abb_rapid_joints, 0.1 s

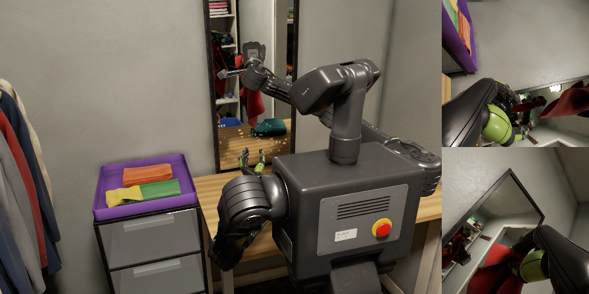R joints 100 -5 -63 75 -14 -91 61, 615 38 1385, 89 -26 -38, 36 -10 93, 0, tips 17 44 122, 21 57 125, 4 55 124, -13 52 121, -27 54 109. L joints 29 8 -54 85 88 69 30, 566 44 1035, 70 -36 62, -46 -89 0, 41, tips 15 -19 125, 21 -75 126, 4 -75 125, -13 -76 122, -27 -78 109. Torso joints 406. Base. Camera -583 387 1580, 90 -17 -40, -21 -98 -6
T_ROB_R: MoveAbsJ [99.9,-5.5,-63.1,74.9,-14.3,-91.5,61.0], vmax, fine, tool0;
T_ROB_R: g_MoveTo 0.0;
T_ROB_R: Set_thumb [16.7,44.3,121.7];
T_ROB_R: Set_index [21.5,57.0,125.3];
T_ROB_R: Set_middle [3.9,55.4,123.9];
T_ROB_R: Set_ring [-12.6,52.0,121.5];
T_ROB_R: Set_little [-27.3,53.9,109.5];
T_ROB_L: MoveAbsJ [28.9,7.5,-54.5,84.7,88.3,68.9,30.4], vmax, fine, tool0;
T_ROB_L: g_MoveTo 41.2;
T_ROB_L: Set_thumb [14.6,-18.9,124.6];
T_ROB_L: Set_index [21.1,-75.2,125.5];
T_ROB_L: Set_middle [3.8,-75.2,125.5];
T_ROB_L: Set_ring [-12.5,-75.8,121.7];
T_ROB_L: Set_little [-27.4,-77.6,109.1];
Set_torso [405.5];
Set_base [0.0,0.0,0.0];

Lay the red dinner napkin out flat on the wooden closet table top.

T_ROB_R: g_MoveTo 0.3;
T_ROB_R: Set_thumb [17.2,53.6,117.9];
T_ROB_R: Set_index [20.4,48.4,122.0];
T_ROB_R: Set_middle [4.0,53.8,123.2];
T_ROB_R: Set_ring [-12.6,51.9,121.5];
T_ROB_L: MoveAbsJ [29.5,6.6,-54.4,83.4,87.6,69.8,30.4], vmax, fine, tool0;
T_ROB_L: g_MoveTo 41.1;
T_ROB_L: Set_thumb [14.7,-19.2,124.6];
T_ROB_L: Set_index [21.1,-74.9,125.5];
T_ROB_L: Set_middle [3.9,-74.7,125.4];
T_ROB_L: Set_ring [-12.5,-75.5,121.7];
T_ROB_L: Set_little [-27.4,-77.2,109.1];
Set_base [0.0,0.2,0.0];
